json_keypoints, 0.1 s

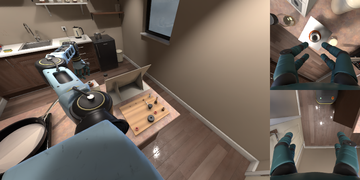R 485 -239 1285, 0 0 -100, 0 100 0, 112, tips 19 -66 131, 19 66 131, -19 66 131, -19 -66 131. L 66 794 1148, 0 0 -100, -74 -67 0, 33, tips 18 24 131, 19 -24 131, -19 -25 131, -19 24 131. Base. Head 58 45. Camera 95 71 1582, 38 60 -71, 85 -53 0
{"right": {"points": [485.0, -239.3, 1404.7, 484.6, -305.2, 1284.7, 484.8, -173.5, 1284.6], "thumb": [18.6, -65.8, 131.2], "index": [18.6, 65.7, 131.2], "middle": [-18.6, 65.7, 131.2], "ring": [-18.6, -65.7, 131.2]}, "left": {"points": [66.0, 794.6, 1267.7, 46.5, 776.8, 1147.8, 85.6, 811.9, 1147.7], "thumb": [18.4, 24.4, 131.1], "index": [18.6, -24.4, 131.1], "middle": [-18.6, -24.5, 130.9], "ring": [-18.6, 24.3, 131.4]}, "base": [0.0, 0.0, 0.000], "head": [1.011, 0.784]}

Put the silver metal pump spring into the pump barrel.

{"right": {"points": [484.7, -239.8, 1404.7, 484.4, -305.6, 1284.6, 484.6, -173.9, 1284.8]}, "left": {"points": [70.9, 783.9, 1274.2, 51.5, 765.5, 1154.3, 90.0, 801.6, 1154.1], "thumb": [18.4, 24.8, 131.1], "index": [18.6, -24.5, 131.0], "middle": [-18.6, -24.6, 130.8], "ring": [-18.6, 24.8, 131.3]}, "head": [1.009, 0.784]}
